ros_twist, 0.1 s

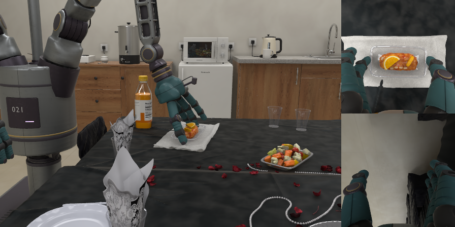R 742 125 48, 0 0 -100, 0 100 0, 202, tips 0 -119 232, 37 116 235, 0 116 235, -37 116 235. L 238 751 -6, 7 45 -89, 97 -22 -4, 190, tips 0 111 233, 37 -141 223, 0 -107 236, -37 -140 224. Camera 1581 775 364, -97 -7 -22, -8 100 0

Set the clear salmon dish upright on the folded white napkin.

right_twist: {linear: {x: 0.000, y: 0.000, z: 0.000}, angular: {x: 0.00, y: 0.00, z: 0.00}}
right_gripper: {position: 0.202}
right_thumb: {thumb_x: 0.000, thumb_y: 0.000, thumb_z: 0.000}
right_index: {index_x: 0.000, index_y: 0.000, index_z: 0.000}
right_middle: {middle_x: 0.000, middle_y: 0.000, middle_z: 0.000}
right_ring: {ring_x: 0.000, ring_y: 0.000, ring_z: 0.000}
left_twist: {linear: {x: 0.000, y: 0.000, z: 0.000}, angular: {x: 0.00, y: 0.00, z: 0.00}}
left_gripper: {position: 0.202}
left_thumb: {thumb_x: 0.000, thumb_y: 0.027, thumb_z: -0.006}
left_index: {index_x: 0.000, index_y: -0.084, index_z: -0.059}
left_middle: {middle_x: 0.000, middle_y: -0.024, middle_z: -0.002}
left_ring: {ring_x: 0.000, ring_y: -0.049, ring_z: -0.042}
